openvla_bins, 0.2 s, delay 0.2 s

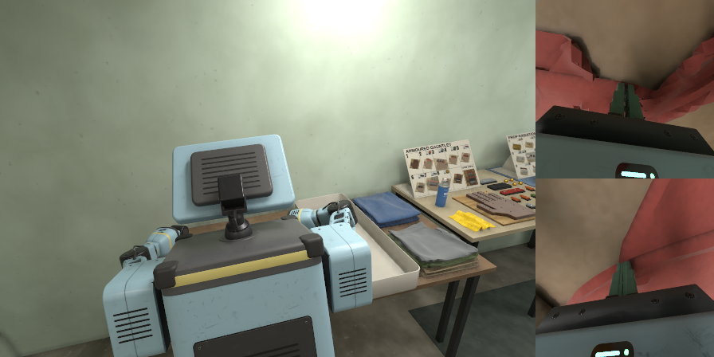R 62 418 1254, 9 91 40, -99 12 -4, 0. L -399 442 1317, 11 89 44, -89 -11 45, 4. Base. Camera 906, -9 -91 -40

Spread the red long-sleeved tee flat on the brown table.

127 120 126 128 128 128 1 127 121 125 128 128 128 2 128 128 128
